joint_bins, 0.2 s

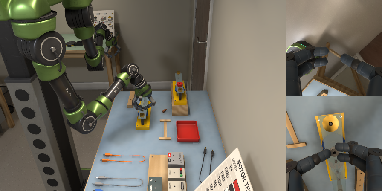R joints -55 8 106 -30 -93 -131, 374 117 90, -7 -2 -100, -100 3 7, 8, tips 0 -14 129, 12 10 130, -12 12 130. L joints 95 22 94 35 -95 127, 100 759 142, 0 0 -100, 85 53 0, 22, tips 0 20 130, 12 -19 130, -12 -19 131. Torso joints 596. Base. Camera 499 -1005 851, -9 85 -51, 100 7 -5

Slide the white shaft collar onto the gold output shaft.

128 128 127 128 129 128 0 128 128 128 128 128 128 128 128 128 128 128 128 128 128 128 45 128 128 128 128 128 128 128 128 128 128 128 128 128
